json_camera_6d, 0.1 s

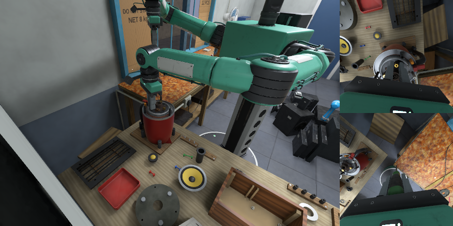R -85 -377 815, -3 79 61, -22 -60 77, 29. L -80 -34 668, -3 79 61, -50 -54 68, 15. Base. Camera 602, 4 -79 -61
{"right": {"position": [-0.085, -0.377, 0.815], "rotation": [-0.974, 0.110, -0.197, -0.223, -0.603, 0.766], "gripper": 0.029}, "left": {"position": [-0.080, -0.034, 0.668], "rotation": [-0.863, 0.284, -0.417, -0.504, -0.538, 0.676], "gripper": 0.015}, "base": [0.000, 0.000, 0.000]}

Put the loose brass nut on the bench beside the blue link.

{"right": {"position": [-0.085, -0.377, 0.815], "rotation": [-0.974, 0.110, -0.197, -0.223, -0.603, 0.766], "gripper": 0.000}, "left": {"position": [-0.080, -0.031, 0.670], "rotation": [-0.997, 0.014, -0.072, -0.066, -0.607, 0.792], "gripper": 0.015}, "base": [0.000, 0.000, 0.000]}
